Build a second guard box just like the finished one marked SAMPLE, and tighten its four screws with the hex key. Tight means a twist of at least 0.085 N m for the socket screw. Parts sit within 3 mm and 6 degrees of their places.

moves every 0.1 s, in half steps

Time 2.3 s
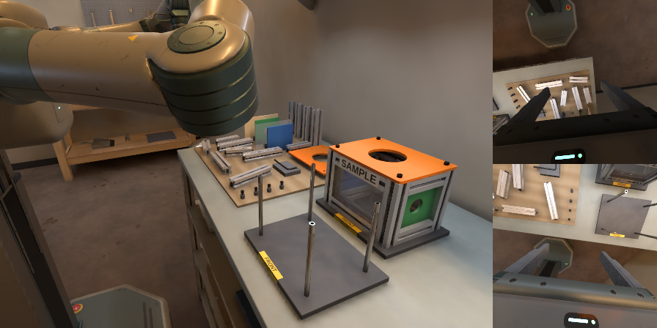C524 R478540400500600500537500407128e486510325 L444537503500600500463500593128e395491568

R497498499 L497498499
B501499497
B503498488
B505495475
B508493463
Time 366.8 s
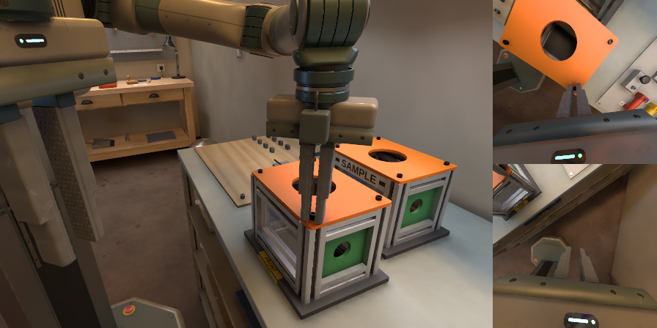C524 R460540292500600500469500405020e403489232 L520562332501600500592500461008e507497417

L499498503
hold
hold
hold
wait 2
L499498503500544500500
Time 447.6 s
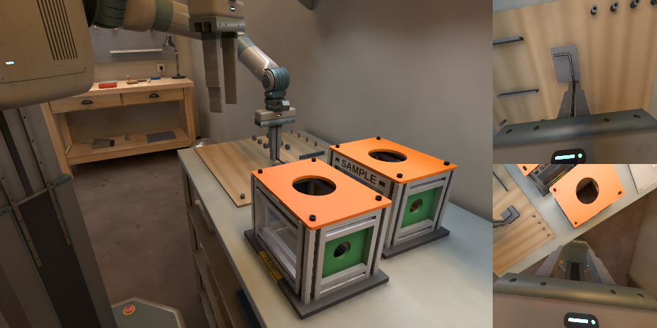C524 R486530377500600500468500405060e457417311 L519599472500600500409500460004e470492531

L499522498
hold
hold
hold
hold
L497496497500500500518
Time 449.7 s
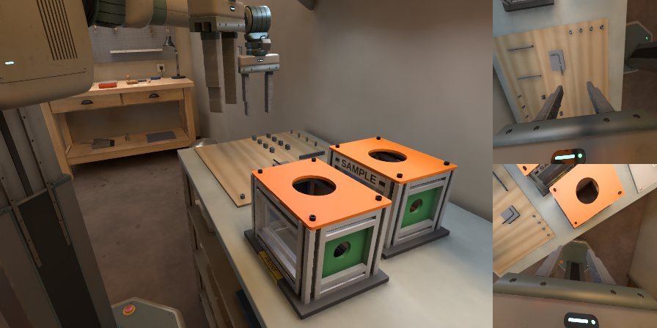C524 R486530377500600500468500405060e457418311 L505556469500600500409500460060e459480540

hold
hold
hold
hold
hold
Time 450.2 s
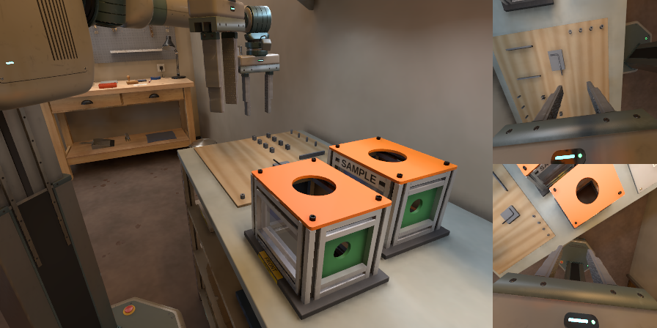C524 R486530377500600500468500405060e457417311 L504556469500600500409500460060e459480540

hold
hold
hold
hold
hold
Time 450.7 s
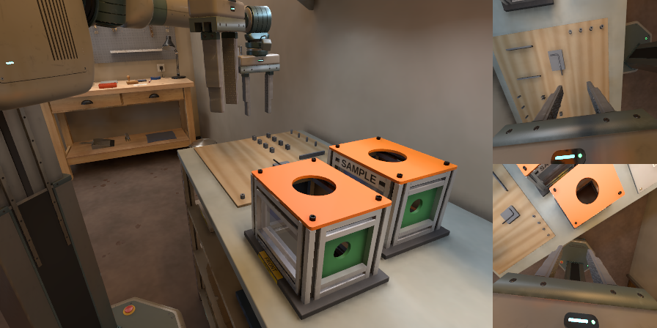C524 R487530377500600500468500405060e457417311 L505556469500600500409500460060e459480540

done
